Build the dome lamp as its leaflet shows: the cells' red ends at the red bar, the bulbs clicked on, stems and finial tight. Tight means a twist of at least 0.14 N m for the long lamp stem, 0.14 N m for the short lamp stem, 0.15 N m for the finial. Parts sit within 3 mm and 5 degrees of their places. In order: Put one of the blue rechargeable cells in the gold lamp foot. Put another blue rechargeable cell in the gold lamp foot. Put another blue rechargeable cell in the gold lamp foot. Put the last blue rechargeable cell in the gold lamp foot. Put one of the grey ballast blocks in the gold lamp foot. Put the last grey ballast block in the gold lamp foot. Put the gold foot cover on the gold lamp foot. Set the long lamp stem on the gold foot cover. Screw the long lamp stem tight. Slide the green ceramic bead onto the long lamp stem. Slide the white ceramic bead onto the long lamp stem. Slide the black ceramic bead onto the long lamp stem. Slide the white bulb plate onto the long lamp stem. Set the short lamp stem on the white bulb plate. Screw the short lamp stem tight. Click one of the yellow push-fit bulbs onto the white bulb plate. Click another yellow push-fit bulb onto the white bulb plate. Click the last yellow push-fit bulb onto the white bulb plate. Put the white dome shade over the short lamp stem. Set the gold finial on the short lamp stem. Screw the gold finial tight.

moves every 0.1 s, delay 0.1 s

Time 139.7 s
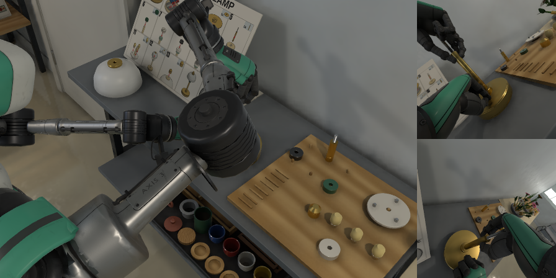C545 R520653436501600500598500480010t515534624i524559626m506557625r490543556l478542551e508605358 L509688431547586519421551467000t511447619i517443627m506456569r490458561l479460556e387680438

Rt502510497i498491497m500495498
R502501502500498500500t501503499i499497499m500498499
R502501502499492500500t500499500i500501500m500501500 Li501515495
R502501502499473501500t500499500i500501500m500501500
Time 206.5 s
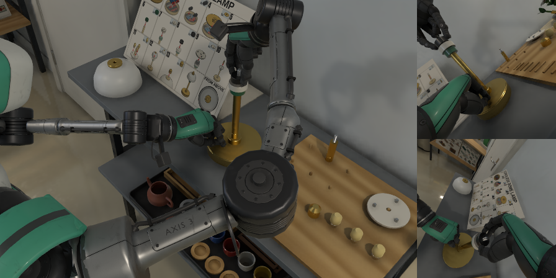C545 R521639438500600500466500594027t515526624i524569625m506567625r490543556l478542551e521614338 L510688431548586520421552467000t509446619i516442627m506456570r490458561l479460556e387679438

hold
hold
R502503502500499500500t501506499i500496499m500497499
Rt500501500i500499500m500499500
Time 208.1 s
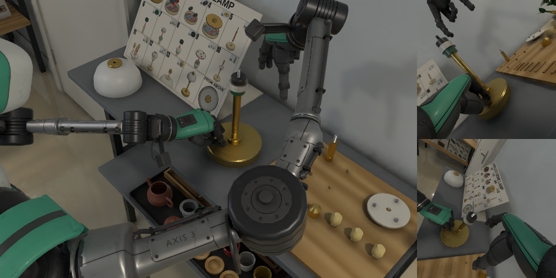C545 R540634425500600500477500597094t515492624i523600626m507602626r490541563l478539557e523612330 L510688431548586520421552467000t509446619i516442627m506456570r490458561l479460556e387679438

R539528478500508500500m500503500r500500502l501500502
R539528478500508500500
R539528478500509500500r500500502e503509482
R539528477500509500500r500499501l500500501e503508485
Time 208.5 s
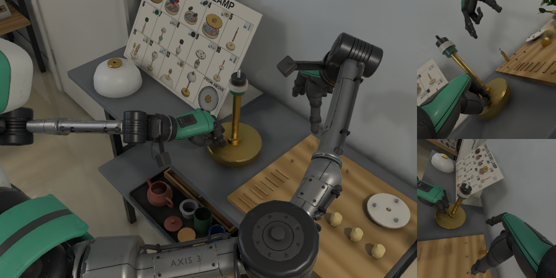C545 R558647414500600500492500600096t515488623i523602625m507607626r490541565l479539559e526619319 L510688431548586520421552467000t509446619i516442627m506456570r490458561l479460556e387679438

R539528477500508500500e502508487
R540529477500508500500
R539529478499509500500
R539528478499509500500
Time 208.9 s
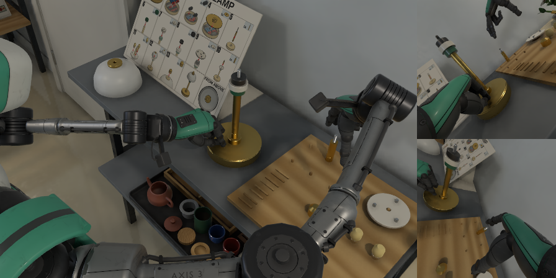C545 R572657404500600500503500600096t515488623i523603625m507607626r490540566l478539559e526622315 L510688431548586520421552467000t509446619i516442627m506456570r490458561l479460556e387679438

R539528478500508500500
R539528478500508500500
R538529478500509500500
R536529480500508500500
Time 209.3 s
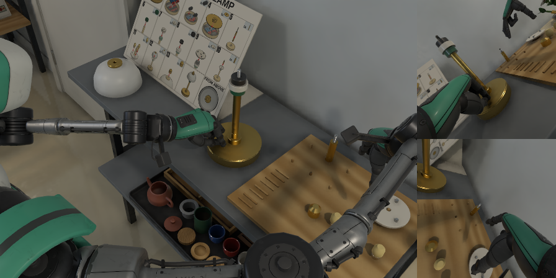C545 R591670392500600500518500598096t515488623i523603625m507607626r490540566l478539559e527628315 L510688431548586520421552467000t509446619i516442627m506456570r490458561l479460556e387679438

R530528484499506499500
R522526489499505499500
R514520494
R508514498500501500500
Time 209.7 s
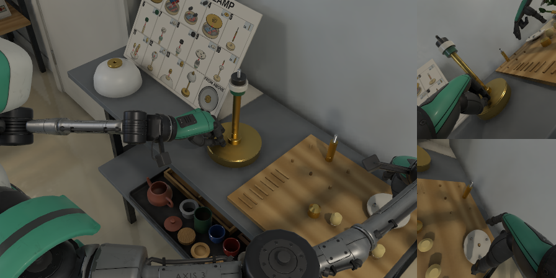C545 R600679386500600500525500597096t515488623i523603625m507607626r490540566l478539559e527632318 L510688431548586520421552467000t509446619i516442627m506456570r490458561l479460556e387679438

R504508501
R502504502
hold
hold
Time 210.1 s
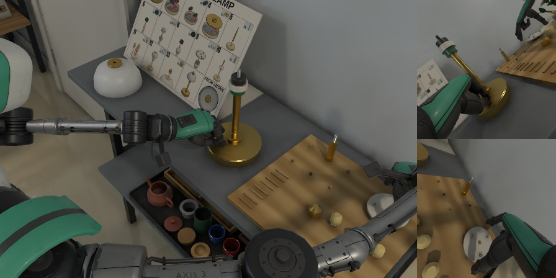C545 R601682386500600500526500597096t515488623i523603625m507607626r490540566l478539559e526633320 L510688431548586520421552467000t509446619i516442627m506456570r490458561l479460556e387679438

hold
hold
hold
hold
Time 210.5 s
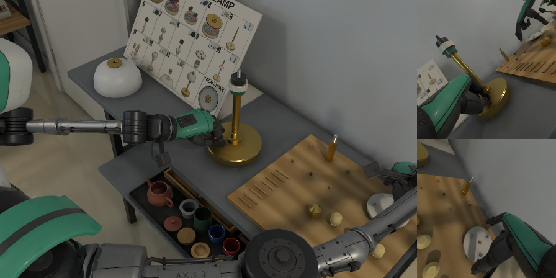C545 R600682386500600500526500597096t515488623i523603625m507607626r490540566l478539559e526633320 L510688431548586520421552467000t509446619i516442627m506456570r490458561l479460556e387679438

hold
hold
hold
hold
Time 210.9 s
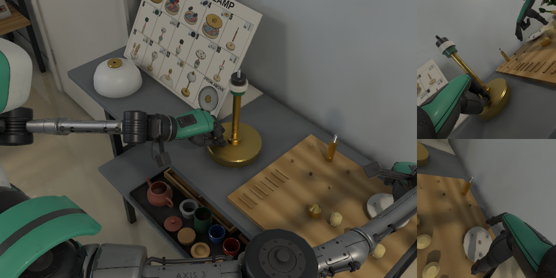C545 R600682386500600500525500597096t515488623i523603625m507607626r490540566l478539559e526633320 L510688431548586520421552467000t509446619i516442627m506456570r490458561l479460556e387679438

hold
hold
hold
hold
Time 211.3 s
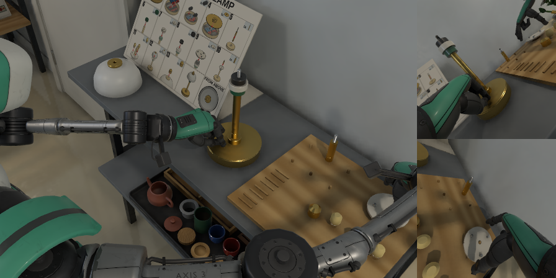C545 R600682386500600500525500597096t515488623i523603625m507607626r490540566l478539559e526633320 L510688431548586520421552467000t509446619i516442627m506456570r490458561l479460556e387679438

hold
hold
hold
hold
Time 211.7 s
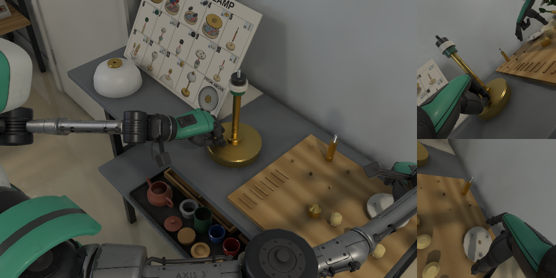C545 R600682386500600500525500597096t515488623i523603625m507607626r490540566l478539559e526633320 L510688431548586520421552467000t509446619i516442627m506456570r490458561l479460556e387679438

hold
hold
hold
hold
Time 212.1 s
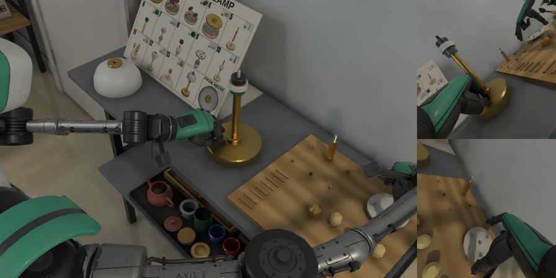C545 R600682386500600500525500597096t515488623i523604625m507607626r490540566l478539559e526633320 L510688431548586520421552467000t509446619i516442627m506456570r490458561l479460556e387679438

hold
hold
hold
hold
